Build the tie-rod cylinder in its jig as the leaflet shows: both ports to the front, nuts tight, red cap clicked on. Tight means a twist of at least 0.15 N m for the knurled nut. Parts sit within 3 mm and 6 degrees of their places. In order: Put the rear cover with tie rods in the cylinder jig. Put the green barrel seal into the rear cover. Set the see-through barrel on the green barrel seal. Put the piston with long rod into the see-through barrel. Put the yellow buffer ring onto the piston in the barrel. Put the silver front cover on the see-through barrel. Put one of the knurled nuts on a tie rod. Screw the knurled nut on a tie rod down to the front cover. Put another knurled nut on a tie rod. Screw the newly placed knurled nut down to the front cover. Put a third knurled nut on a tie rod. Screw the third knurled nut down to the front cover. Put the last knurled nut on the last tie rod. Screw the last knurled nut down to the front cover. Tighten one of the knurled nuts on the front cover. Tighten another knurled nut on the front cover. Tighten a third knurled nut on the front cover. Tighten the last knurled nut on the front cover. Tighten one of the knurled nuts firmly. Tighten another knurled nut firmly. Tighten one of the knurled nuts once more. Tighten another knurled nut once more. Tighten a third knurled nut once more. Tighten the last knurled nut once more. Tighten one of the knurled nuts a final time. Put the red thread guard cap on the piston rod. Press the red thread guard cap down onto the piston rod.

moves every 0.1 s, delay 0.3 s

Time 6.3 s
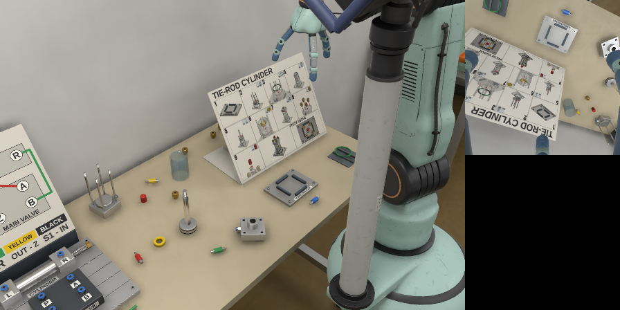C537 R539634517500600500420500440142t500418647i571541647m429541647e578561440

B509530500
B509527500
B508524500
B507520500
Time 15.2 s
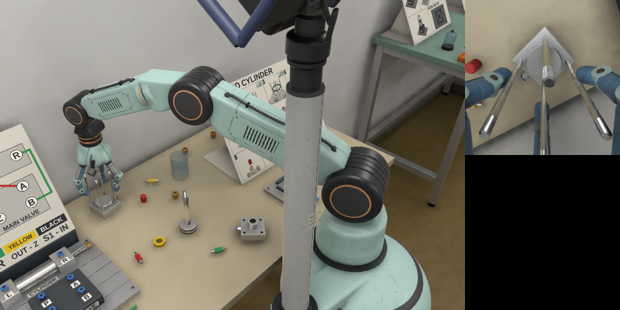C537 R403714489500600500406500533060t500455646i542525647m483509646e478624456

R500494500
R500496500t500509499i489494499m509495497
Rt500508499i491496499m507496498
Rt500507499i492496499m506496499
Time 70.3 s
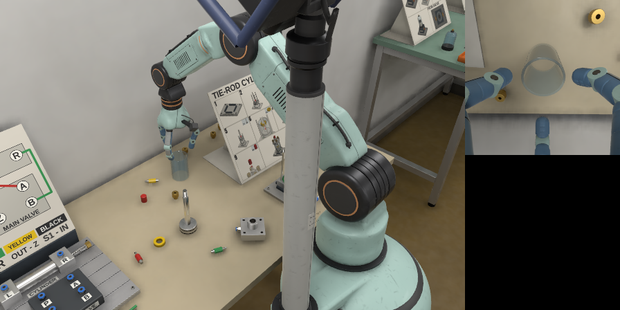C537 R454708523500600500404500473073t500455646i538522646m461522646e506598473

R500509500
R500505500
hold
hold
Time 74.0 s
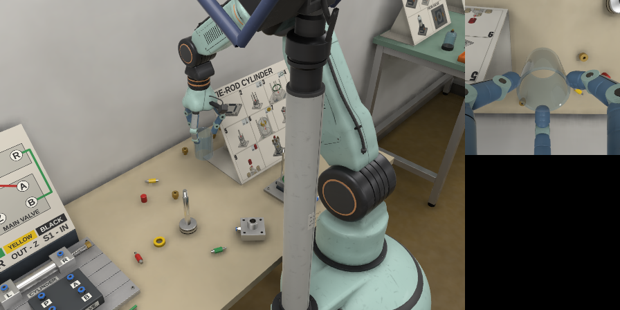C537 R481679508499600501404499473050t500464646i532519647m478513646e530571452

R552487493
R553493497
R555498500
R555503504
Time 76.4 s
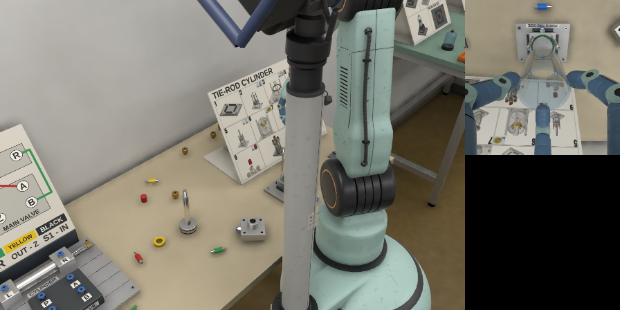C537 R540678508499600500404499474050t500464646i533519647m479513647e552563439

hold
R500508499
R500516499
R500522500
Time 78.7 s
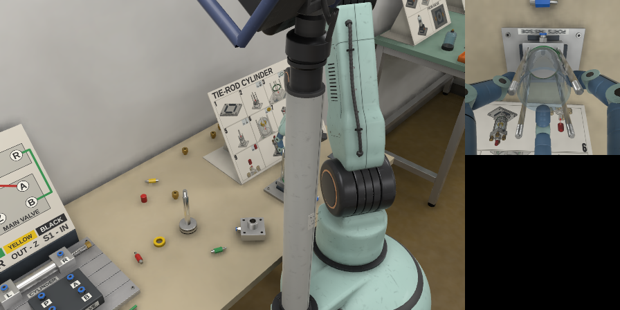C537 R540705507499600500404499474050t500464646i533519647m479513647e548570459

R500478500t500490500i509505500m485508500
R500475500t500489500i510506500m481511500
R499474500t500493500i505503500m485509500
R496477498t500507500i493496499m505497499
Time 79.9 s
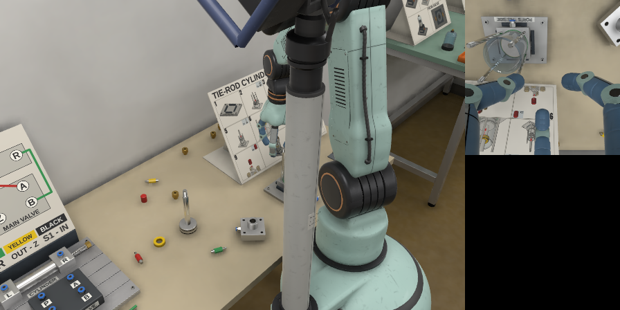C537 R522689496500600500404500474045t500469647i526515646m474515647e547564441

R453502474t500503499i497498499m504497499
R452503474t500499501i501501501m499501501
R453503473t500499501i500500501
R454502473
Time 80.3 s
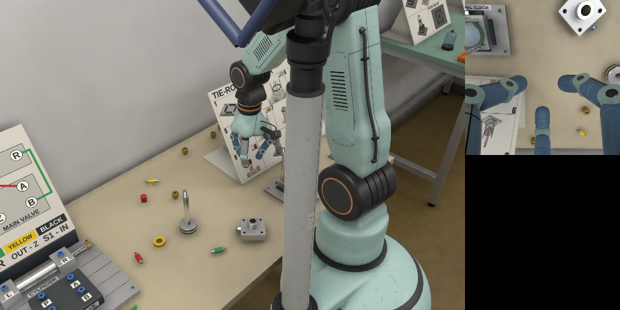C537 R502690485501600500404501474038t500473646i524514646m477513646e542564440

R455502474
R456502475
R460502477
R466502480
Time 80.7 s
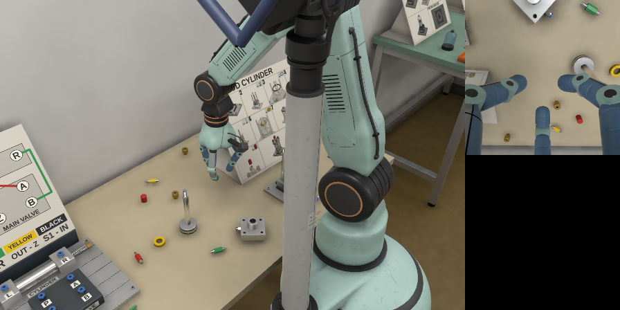C537 R482690474501600500404501474039t500472647i524514647m476514647e533566440

R475501486500500501500
R483500491
R492500496
hold
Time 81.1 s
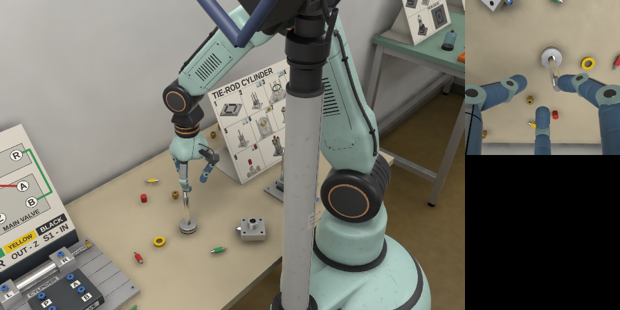C537 R467691465500600500404500474039t500472647i524514647m476514647e525569439

hold
hold
R500508500
R500516500
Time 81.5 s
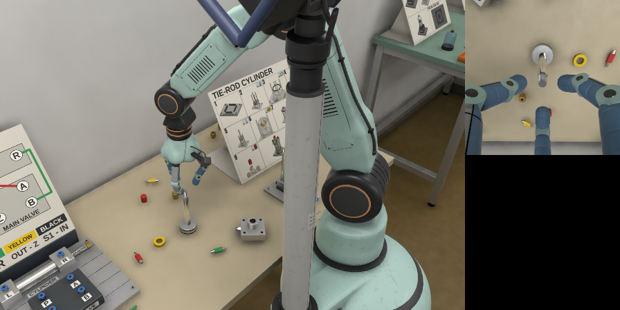C537 R465691464500600500404500474039t500472647i524514647m476514647e524569439

R500521501
R500521501
R500517500
R500512500
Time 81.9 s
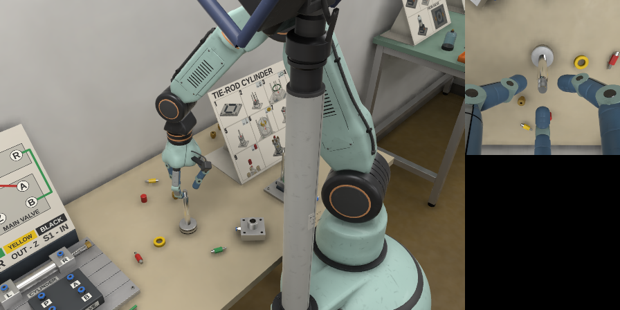C537 R465698464500600500404500474039t500472647i524514647m476514647e520571440

R501507500
hold
R500500500
Rt500506500i495497500m504497500
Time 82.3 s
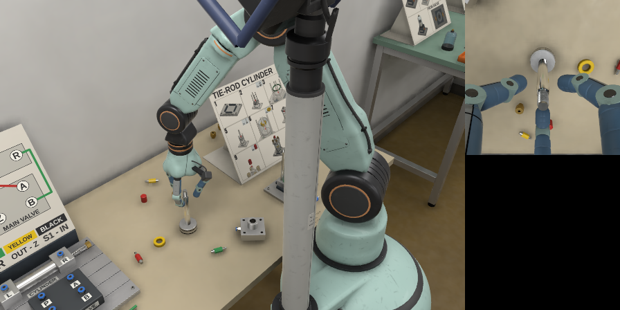C537 R465703464500600500404500474039t500472647i524514647m476514647e517573442

hold
Rt500506500i495497500m505497500
Rt500506500i495497500m505497500
Rt500506500i495497500m505497500
Rt500506500i495497500m505497500
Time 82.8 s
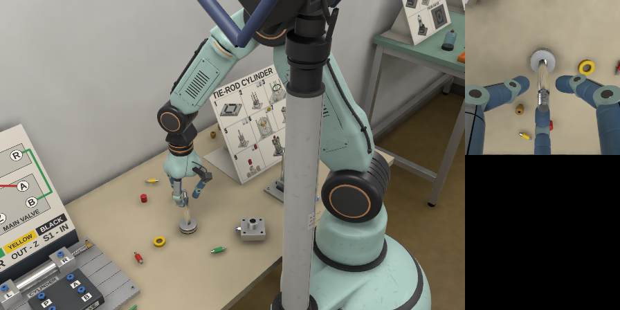C537 R465703464500600500404500474030t500477647i520511647m479512647e517573442

Rt500506500i494497500m505497500
Rt500506500i494497500m505497500
Rt500506499i498499499m505497499
Rt500501499
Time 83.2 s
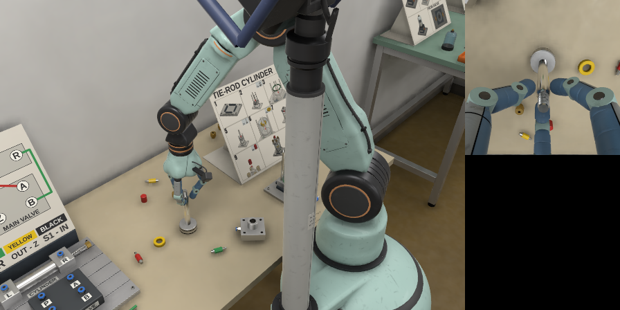C537 R465703464500600500404500474016t500485647i514508647m486508647e517573442

Rt500508496i490494494m508495495
Rt500512494i483490491m514492492
Rt500513493i482490490m515492491
Ri483490491
hold
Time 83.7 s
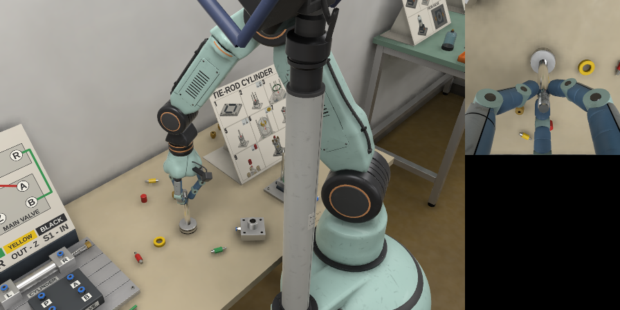C537 R465703464500600500404500474011t500487647i513508647m488507647e517573442

Rt500512494
hold
R500498500
R501491500
R503483501
R510474505i484489490
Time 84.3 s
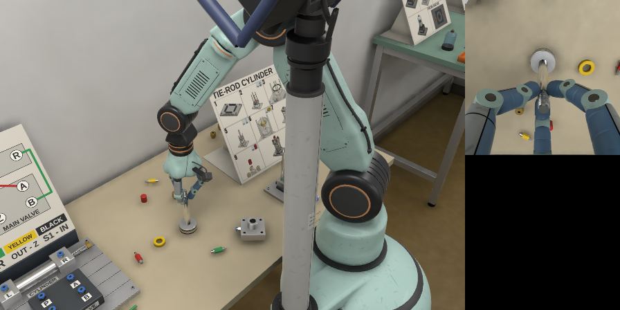C537 R465702464500600500404500474010t500488647i512508647m489507647e517573442

R518465510t500514493i482488489m516491490
R524460514t500515492i480487487m518490488
R528458516t500517491i478486485m520489487
R531459517
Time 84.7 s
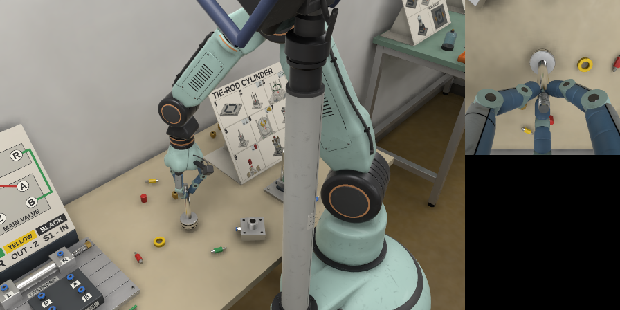C537 R468694466500600500404500474010t500488647i512507647m489507647e526569439

R532460516
R534461518
R537464520
R539469522
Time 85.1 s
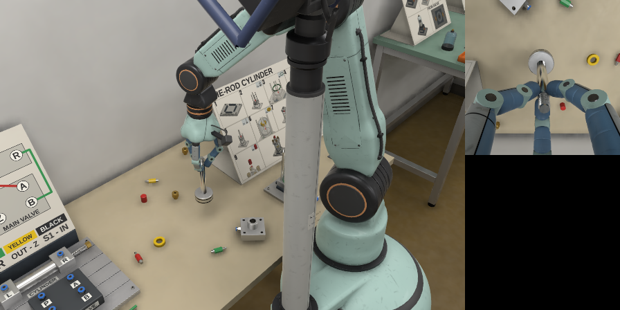C537 R481677473499600500404499474010t500488647i512507647m489506646e542563433

R541473523
R543480524
R545487525
R546494526
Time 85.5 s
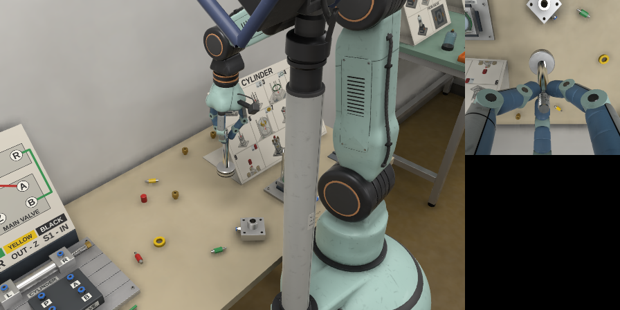C537 R497662481499600500404499474010t500488647i512507647m489506646e554561426

R547499526
R548502526
R547504525
R542507523
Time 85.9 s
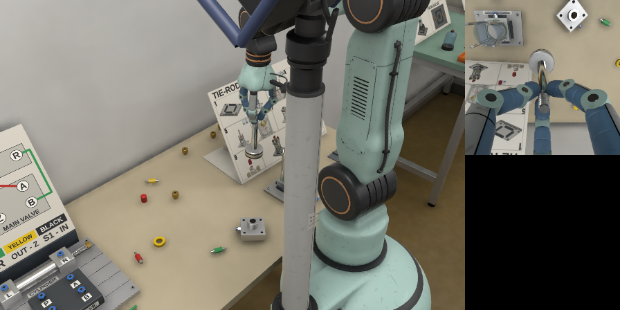C537 R516657492499600500404499474010t500488647i512507647m489506646e556560422

R536508520
R526507515
R516505510
R508502505
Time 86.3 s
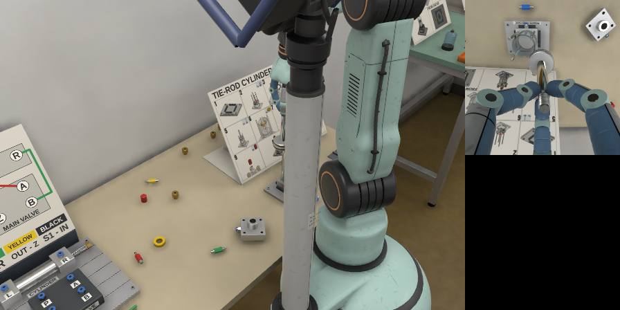C537 R537660503499600499404499474010t500488647i512507647m489506646e554561426

R503500502
hold
hold
R499504500499500500500
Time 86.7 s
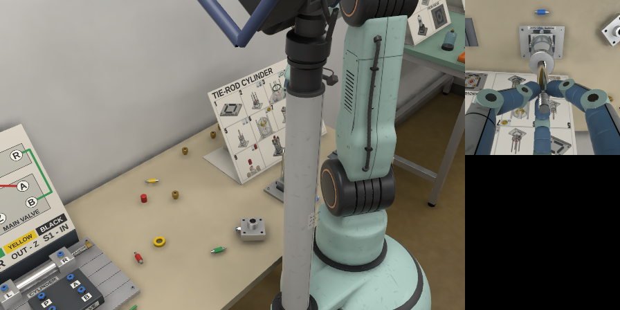C537 R541662506499600500404499474010t500488647i512507647m489506646e554561429

R499509500498500501500
R500515501498500501500
R500519500
R500519500
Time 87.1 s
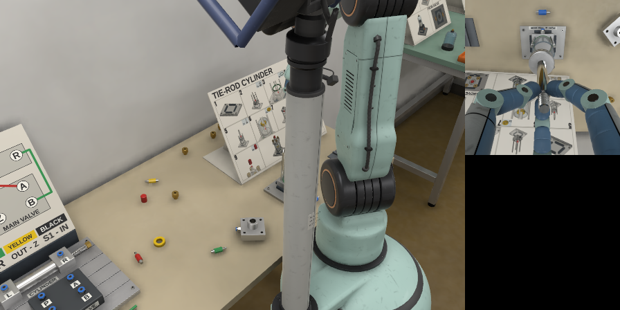C537 R541663506499600499404499474010t500488647i512507647m489506646e554561430

R500515499
R500510500
R500507500
R500505500
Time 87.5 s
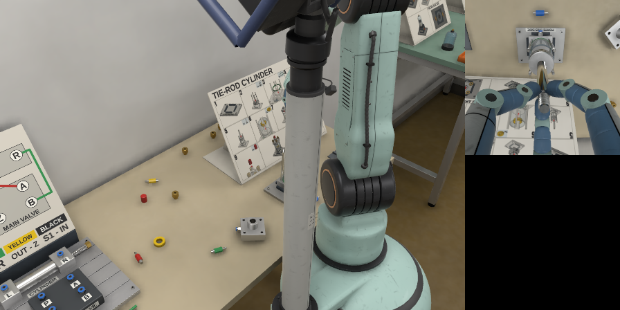C537 R541671506499600497404498474010t500488647i512507647m489506646e553562435

R500505499
R500503499m521490487
hold
hold
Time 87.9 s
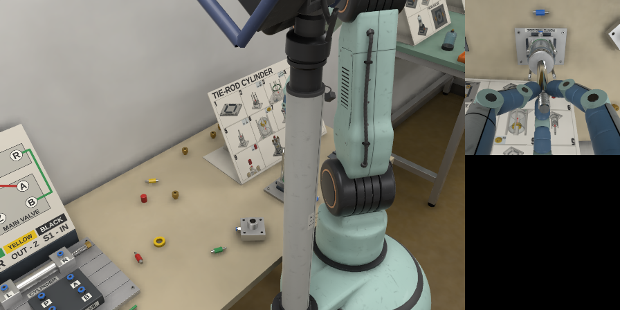C537 R541674506499600498404498474010t500488647i512507647m489506646e553562437

R500507500
R500515501499500500500
R500522501
R500524501
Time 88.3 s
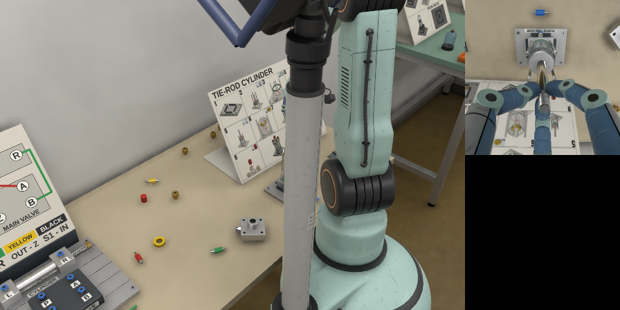C537 R541676506499600498404498474010t500488647i512507647m489507646e553562438

R500522500
R500517499
R500512499
R500508500
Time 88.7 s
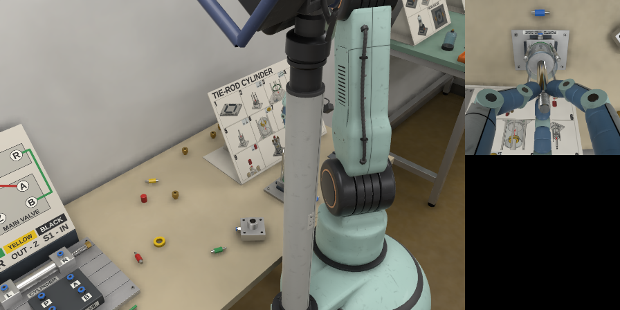C537 R541685506499600496404498474010t500488647i512507647m489507646e551564445

R500506500
R500505500
R500504500
hold
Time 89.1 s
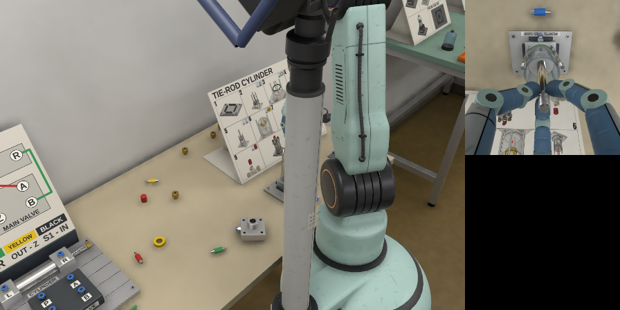C537 R541691506499600497404498474010t500488647i512507647m489507646e551565448

hold
Rt500508496i488493493m511495494
R500499500t500499500i499500500m501500500
R500492500t500498500i502501500m498501500
R501484500t500496500i503502500m497502500
R500477499t500490500i508505499m491505500
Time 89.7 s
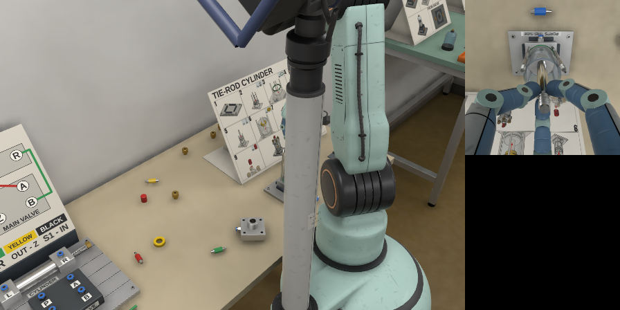C537 R541692506499600497404498474010t500488647i512507647m488507646e551566449

R497477498500499500500t500495500i504502499m495503500
R489481494500498500500t500486500i512507500m487507500
R480489489500497500500t500487500i511507500m489506500
R469494483500495500500i510506500
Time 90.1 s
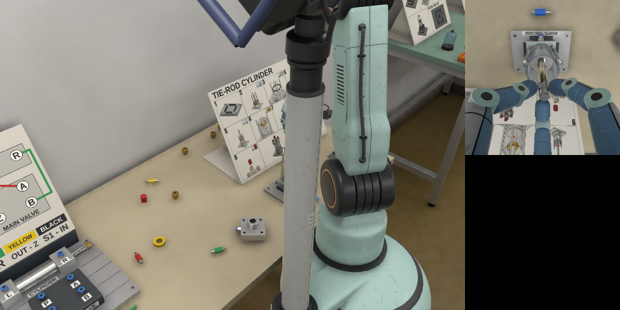C537 R541684506499600497404498473023t500480647i517510647m483510647e552564442

R460497478500494500500m495503500
R456498475500494501500
R453499473500494501500
R452500473500494501500
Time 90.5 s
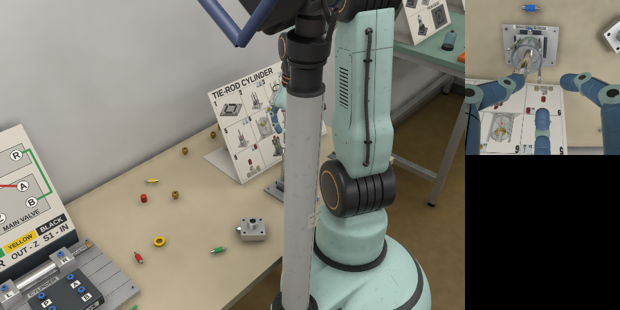C537 R531680500500600498405499468049t500467647i528517647m472516647e551562436

R452501473500493501500
R454503473500493501500
R454505473500493501500
R453509473499494501500
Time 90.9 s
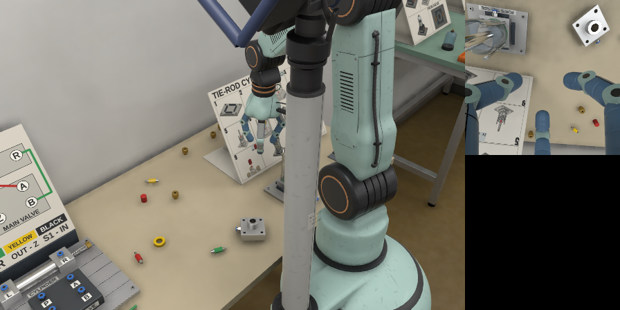C537 R511679489500600498409499459052t500467647i530517647m471517647e548562433

R453514475499494501500
R455519476500493501500
R457522476500493501500
R459526476500493501500
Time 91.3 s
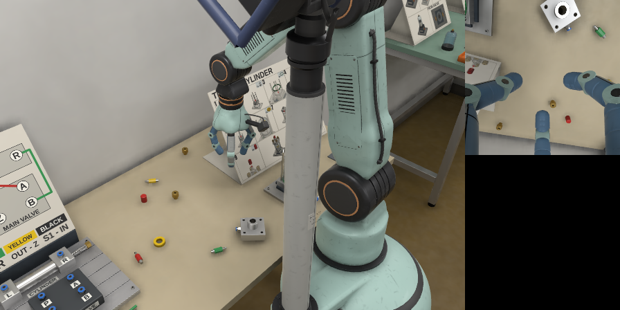C537 R491682477500600499413500451052t500467647i530517647m471517647e540564436

R461529477500494501500
R462533478500494501500
R464536480500493501500
R465538480500493501500
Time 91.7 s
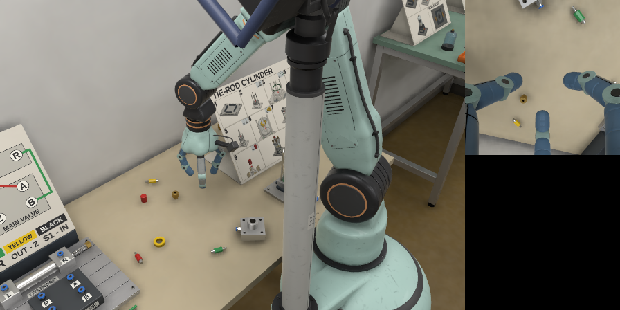C537 R473692467501600500419500442052t500467647i530517647m471517647e525569439

R466538480500493501500
R470533483500494501500
R474528485500495501500
R480520489500497501500
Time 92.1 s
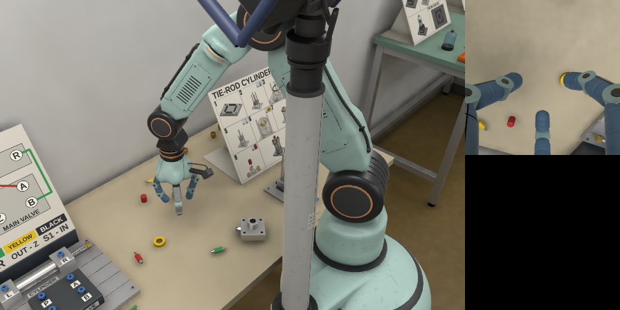C537 R455709457501600500426501433052t500467647i530517647m471517647e507579441

R487513493500498501500
R494506497
hold
hold
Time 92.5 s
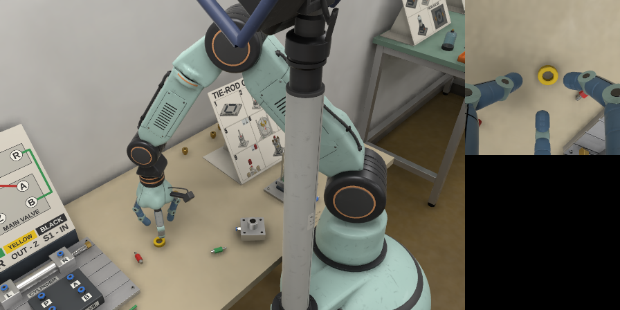C537 R447718452501600500429501429052t500467647i530517647m471517647e497586440

hold
R500508500
R500515500
R500519500
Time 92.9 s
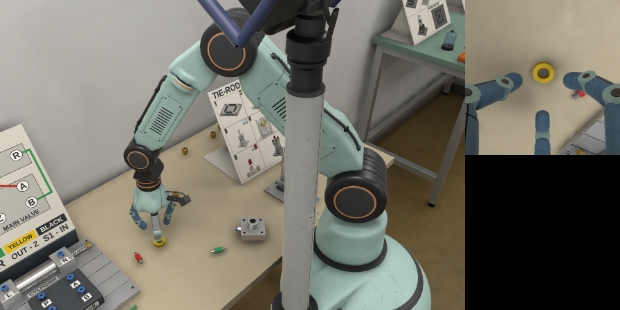C537 R446719452500600500430500429052t500467647i530517647m471517647e497587440

R500520500
R500518500
R500512500
R500506500
